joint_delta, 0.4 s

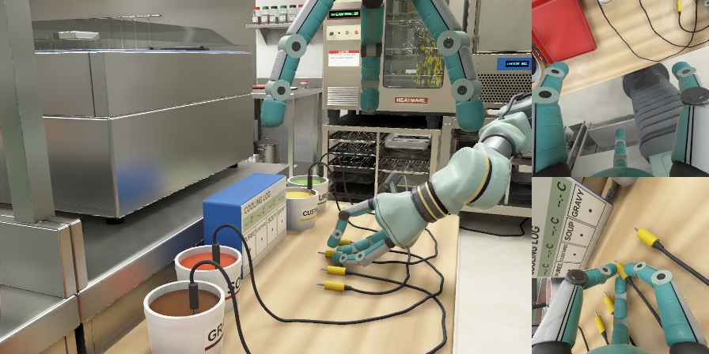R joints 62 59 -86 124 36 -87 -66, 560 -306 19, 81 -13 -57, -56 9 -82, 12, tips 0 -14 147, 12 8 147, -12 8 147. L joints 119 14 -97 75 -104 120 -69, 519 44 288, 0 0 -100, 0 -100 0, 142, tips 0 82 147, 71 -41 147, -71 -41 147. Torso joints 303. Camera 514 453 328, 21 -95 -24, -98 -22 -1

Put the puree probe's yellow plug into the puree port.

R528501511496537500478488t500500500i495500499m506501498 L500501500501500500500500
